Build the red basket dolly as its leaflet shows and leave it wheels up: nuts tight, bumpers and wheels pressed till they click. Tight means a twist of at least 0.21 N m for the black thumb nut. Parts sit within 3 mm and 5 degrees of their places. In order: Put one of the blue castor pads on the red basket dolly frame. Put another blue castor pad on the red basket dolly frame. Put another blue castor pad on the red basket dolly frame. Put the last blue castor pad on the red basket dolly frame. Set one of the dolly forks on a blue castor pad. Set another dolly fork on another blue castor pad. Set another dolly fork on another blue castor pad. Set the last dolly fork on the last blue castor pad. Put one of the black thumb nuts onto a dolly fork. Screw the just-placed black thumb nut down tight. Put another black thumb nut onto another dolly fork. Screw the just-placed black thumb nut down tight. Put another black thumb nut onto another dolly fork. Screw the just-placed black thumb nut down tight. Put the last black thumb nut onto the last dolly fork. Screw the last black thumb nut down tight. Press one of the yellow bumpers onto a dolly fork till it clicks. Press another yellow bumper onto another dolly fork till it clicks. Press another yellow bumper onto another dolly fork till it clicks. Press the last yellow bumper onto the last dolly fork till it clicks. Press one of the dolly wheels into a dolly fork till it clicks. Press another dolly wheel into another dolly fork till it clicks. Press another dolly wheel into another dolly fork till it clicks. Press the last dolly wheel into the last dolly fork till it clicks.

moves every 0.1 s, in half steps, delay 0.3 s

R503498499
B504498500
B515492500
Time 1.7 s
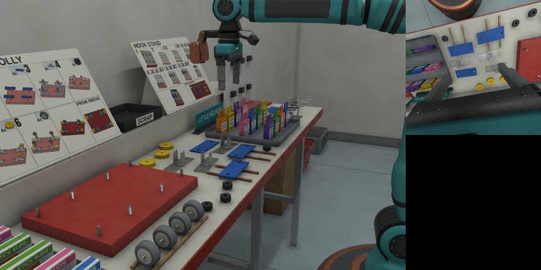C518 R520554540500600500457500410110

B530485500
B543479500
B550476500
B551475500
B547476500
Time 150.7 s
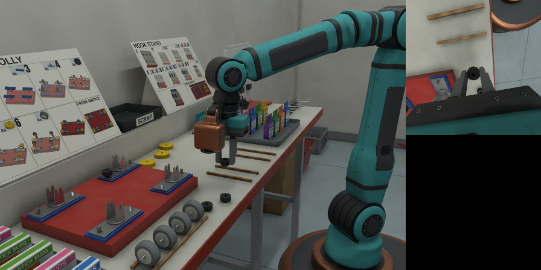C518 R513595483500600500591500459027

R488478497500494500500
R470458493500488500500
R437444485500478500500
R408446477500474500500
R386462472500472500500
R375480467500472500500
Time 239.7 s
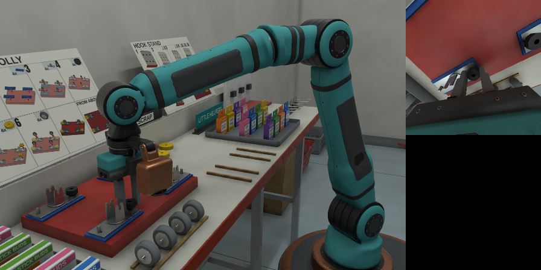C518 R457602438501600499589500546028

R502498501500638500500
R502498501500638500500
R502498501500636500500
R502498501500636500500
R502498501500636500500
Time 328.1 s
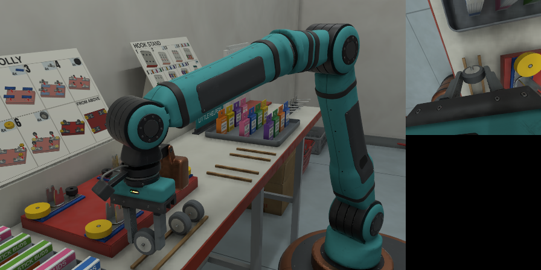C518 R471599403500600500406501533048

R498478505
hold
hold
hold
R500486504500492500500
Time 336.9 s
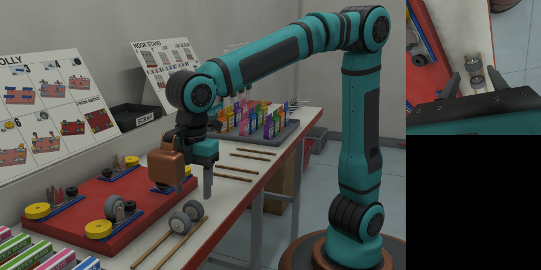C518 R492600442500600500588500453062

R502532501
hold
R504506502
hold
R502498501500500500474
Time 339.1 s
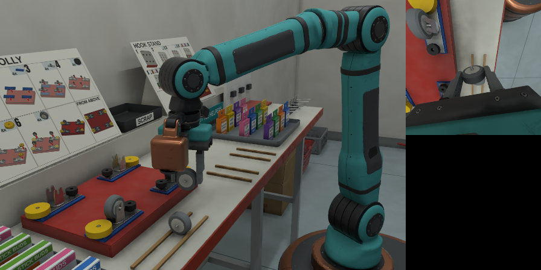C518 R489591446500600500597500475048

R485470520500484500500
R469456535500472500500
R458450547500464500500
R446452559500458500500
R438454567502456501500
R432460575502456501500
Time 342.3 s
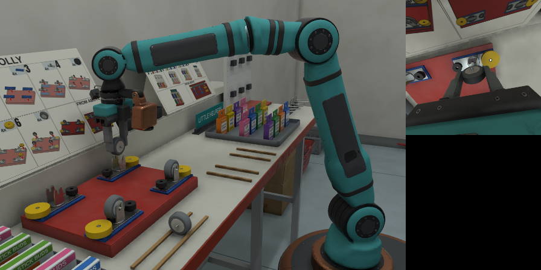C518 R439589498499600500547500588048

R504532502
R504524502
R504518502
R502510501
hold
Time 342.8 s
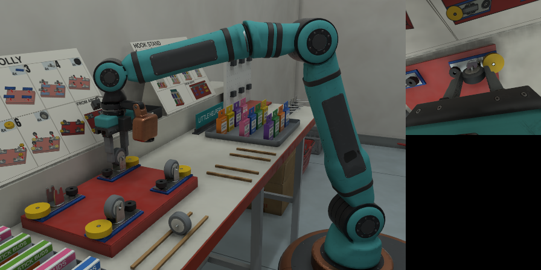C518 R438597498499600500547500588048

hold
R502500501
R502492501
R502490501
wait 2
R504490500500500500514
hold
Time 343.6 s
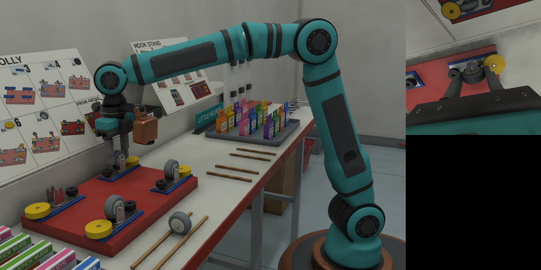C518 R438598498499600500547500588048

hold
hold
R502496501
R502474501
R502446501500502500500
R502412501500514500500
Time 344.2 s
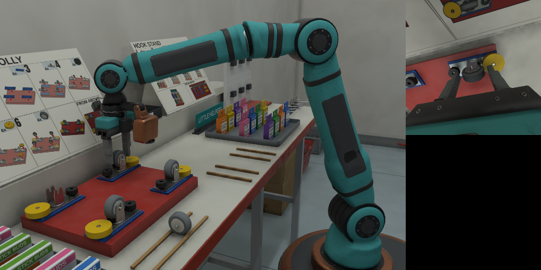C518 R439597498499600500547500588062

R503390499500528500500
R508386492500540500500
R514396484500544500500
R524418471500546500500
R531438459500546500500
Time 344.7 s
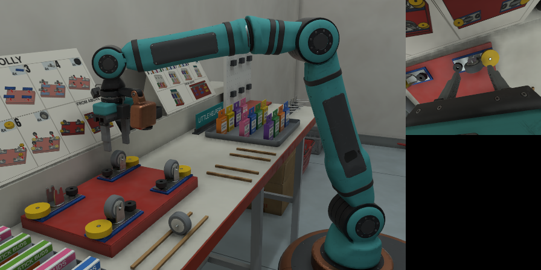C518 R439580498500600500558500581062

R539458445500546500500
R545474437500544500500
R552490427499544502500
R560504419499544502500
R565518411500546500500
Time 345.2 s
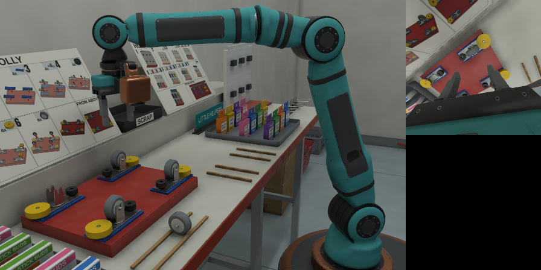C518 R444568490500600501581500559062

R568528405498546499500
R569534402498546499500
R571538398497546501500
R573536399498544499500
R573536399498544499500
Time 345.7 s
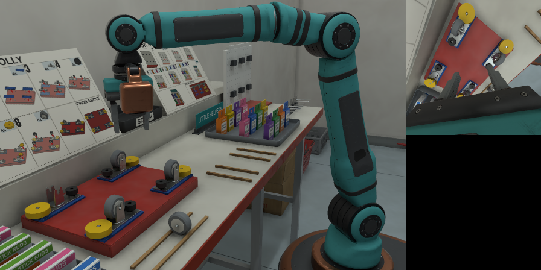C518 R458572469500600501597500525062

R573538399498544499500
R571540398499546502500
R570540400499546502500
R567544407498546499500
R557554420498544499500
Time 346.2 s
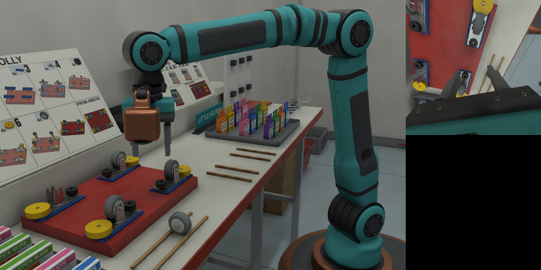C518 R472580449500600501600500494062

R547564438498542499500
R531564459498536499500
R518552479498526499500
R508532492498514499500
R503512497499506502500
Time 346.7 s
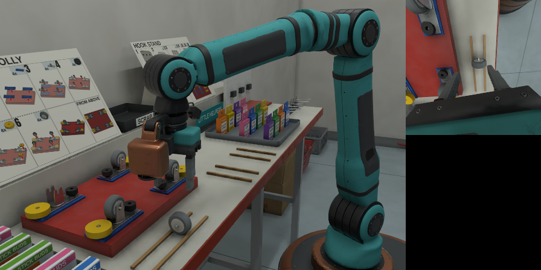C518 R484592431500600501592500461062

hold
R504498502
hold
R501500503
R502514501
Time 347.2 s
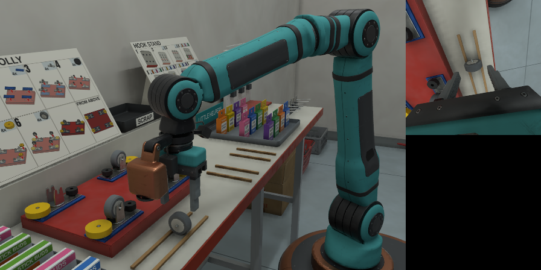C518 R486597429500600501588500453062

R501530503498498499500
R502546501
R501552503
R502546501
R502532501
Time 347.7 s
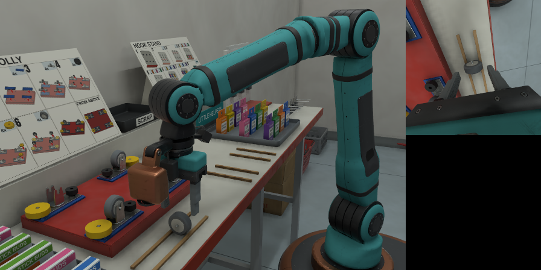C518 R485602429500600500589500454062

R502516501
hold
hold
hold
R503496499500500500474
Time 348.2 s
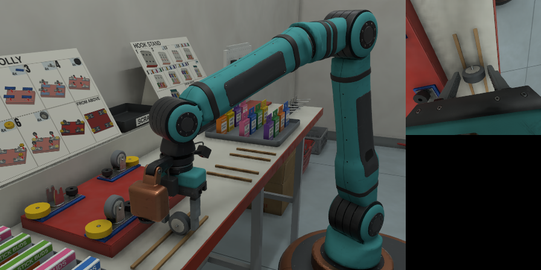C518 R485609429500600500589500454062

hold
hold
hold
R504498502
hold
hold
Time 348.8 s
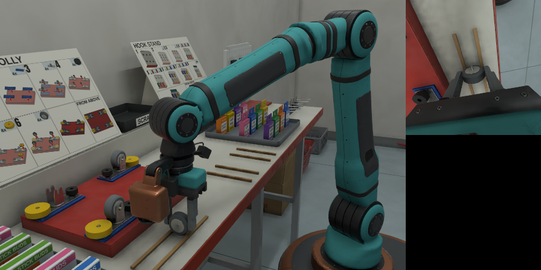C518 R485609429500600500589500454048

R501472503500496500500
R499446502500490500500
R492418503500476500500
R484408506500466500500
R478420506500466500500
R480440506500472500500
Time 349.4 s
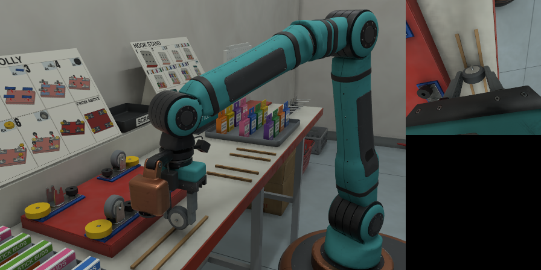C518 R485602429500600500591500459048

R488468503
hold
R499494502
hold
hold
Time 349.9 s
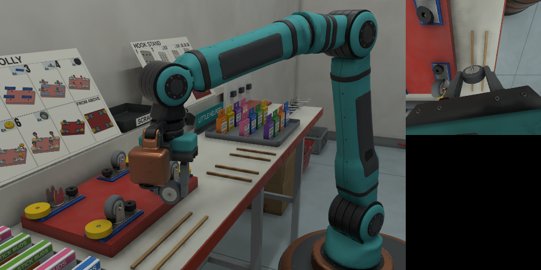C518 R481591430501600500597499476048

R489484504500490500500
R474468508500480500500
R451452513500466500500
R433446519500458500500
R415448524499454502500
R404454525499452502500
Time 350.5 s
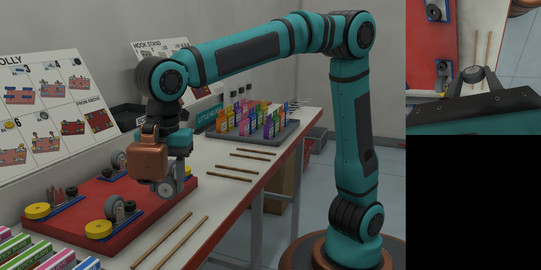C518 R477587431501600500599499486048

R393460529500452500500
R387464529502452501500
R383468532502452501500
R383470532501452503500
R383474532499452502500
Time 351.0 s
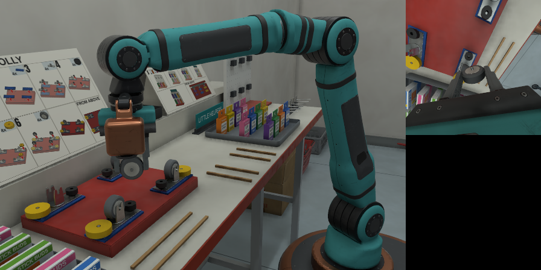C518 R455578437501600500597499522048

R388478532500452500500
R394488528500452500500
R403498527502452501500
R416514522501452503500
R428528521501452503500
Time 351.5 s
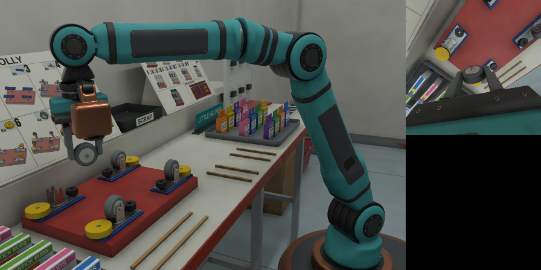C518 R430573443501600500583500556048

R444546517500452500500
R458558512500454500500
R474562508500462500500
R487554505499472502500
R498532504500484500500
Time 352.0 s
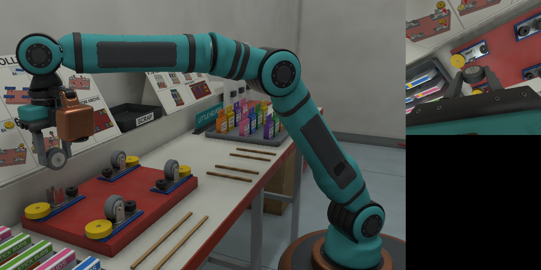C518 R414580447501600500557500582048

hold
R502500501500498500500
hold
hold
R503498499501500503500
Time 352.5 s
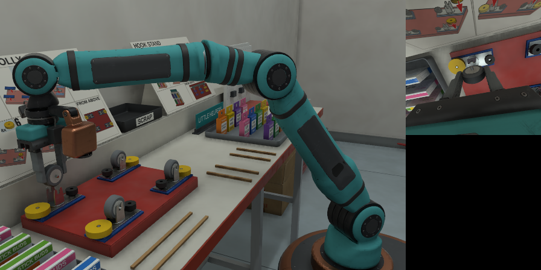C518 R412588448501600500546500589048

R503500499500500504500
R503508499
R502518501
R502530501
R502538501
R504536502
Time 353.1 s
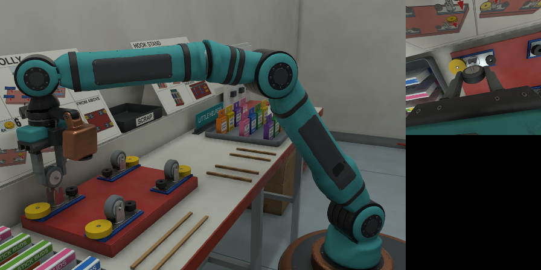C518 R412590447499600500546501589048

R504532502
R504524502
R502518501
R502510501
hold
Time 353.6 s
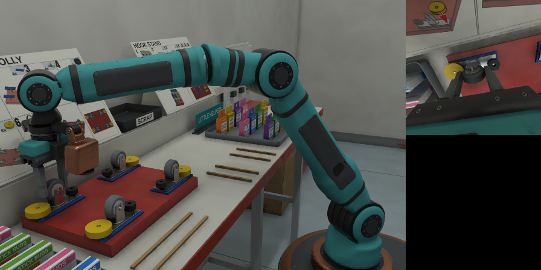C518 R412598447499600500546501589048

hold
R503500499
R503492499
R504490500
R504490500
hold
hold
R504490500500500500514
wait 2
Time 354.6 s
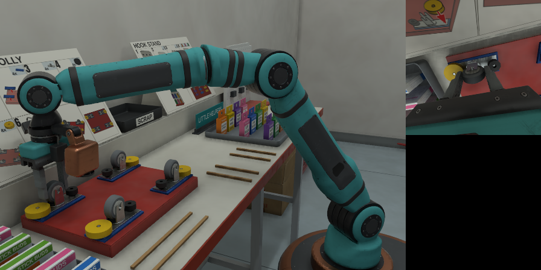C518 R412598448499600500546501589048

hold
R502484501
R502460501
R507426499
R518398495
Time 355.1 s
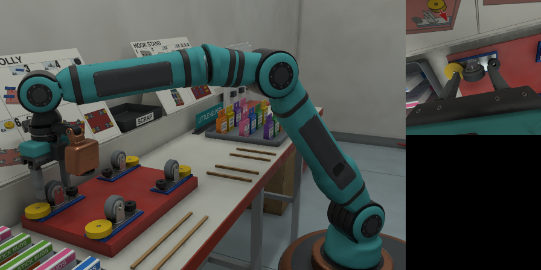C518 R412597447499600500546500589062

R538386484
R559388471
R579400460
R593412453
R601422450500500500540
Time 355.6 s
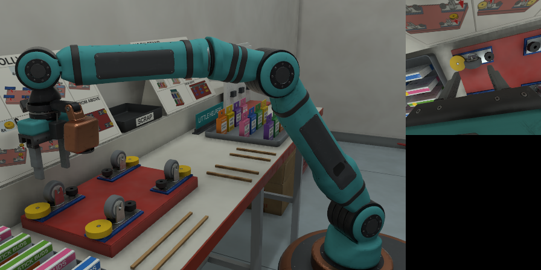C518 R416580446499600500546500589062

R601428448499500497540
R592438455499500497539
R573452464
R549468478
R527482488
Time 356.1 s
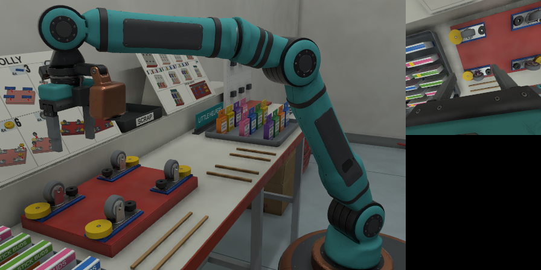C518 R437561434499600500546500589110

hold
hold
hold
hold
hold
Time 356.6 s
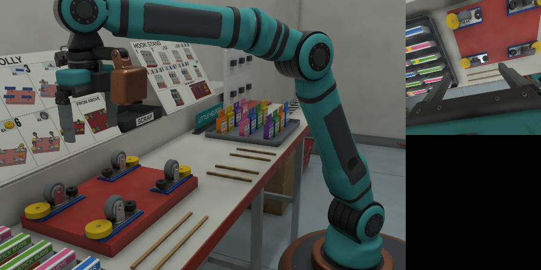C518 R443557431500600500546500589110

hold
R504496502
hold
hold
hold
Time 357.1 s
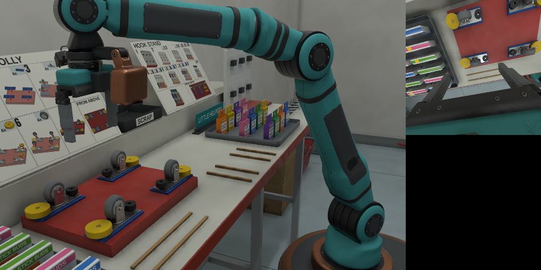C518 R443557431500600500546500589110

hold
hold
hold
hold
hold
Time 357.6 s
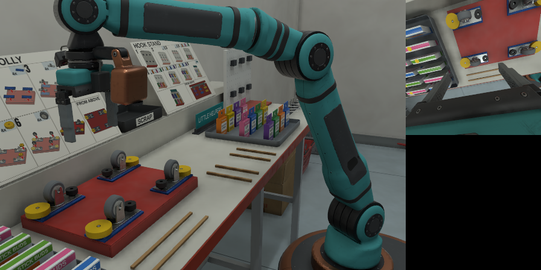C518 R443557431500600500546500589110

done
